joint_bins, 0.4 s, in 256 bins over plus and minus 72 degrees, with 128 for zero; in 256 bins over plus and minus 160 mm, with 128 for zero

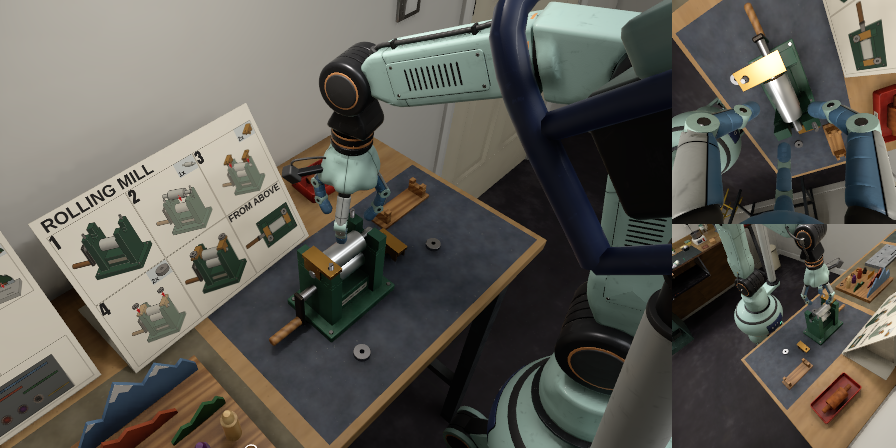R joints -4 -3 109 2 64 68, 378 36 212, 2 4 -100, 43 -90 -2, 63, tips 0 -39 147, 34 20 146, -34 20 147. Torso joints 241. Base. Camera 47 519 820, 40 -56 -73, -81 -59 0

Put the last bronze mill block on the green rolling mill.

147 127 130 131 128 23 113 128 128 128 128 128 128 128 128 128 128 128 128 128
